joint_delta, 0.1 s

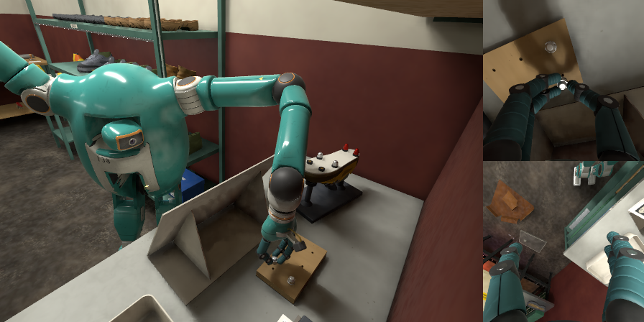R joints -4 147 35 84 -36 101 114, 364 -306 469, 0 0 -100, 0 100 0, 126, tips 0 -75 146, 12 74 147, -12 74 147. L joints 90 88 -103 91 -76 63 -51, 445 468 68, 1 0 -100, 38 -93 1, 8, tips 0 14 146, 12 -12 146, -12 -11 147. Torso joints 478. Base. Camera 850 334 600, -86 8 -51, 7 100 4

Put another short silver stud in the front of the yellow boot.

L536521501504511542671492t500493497i500504498m500506498
